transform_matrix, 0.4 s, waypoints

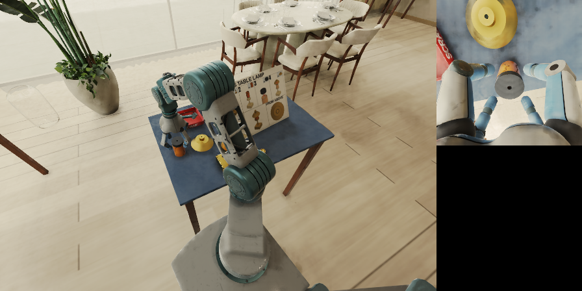R 594 -31 93, 0 0 -100, -41 91 0, 78, tips 0 -48 157, 49 0 157, 0 48 157, -49 0 157. Base. Camera 5 121 743, 54 -35 -77, -55 -84 0
matrix: -0.913 -0.407 -0.001 0.594 -0.407 0.913 -0.002 -0.031 0.002 -0.002 -1.000 0.093; gripper: 0.078; thumb: 0.000 -0.048 0.157; index: 0.049 0.000 0.157; middle: 0.000 0.048 0.157; ring: -0.049 0.000 0.157
base: 0.000 0.000 0.000

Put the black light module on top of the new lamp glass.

matrix: -0.914 -0.407 0.001 0.594 -0.407 0.914 -0.002 -0.031 0.000 -0.002 -1.000 0.092; gripper: 0.066; thumb: 0.000 -0.040 0.157; index: 0.041 0.000 0.157; middle: 0.000 0.040 0.157; ring: -0.041 0.000 0.157
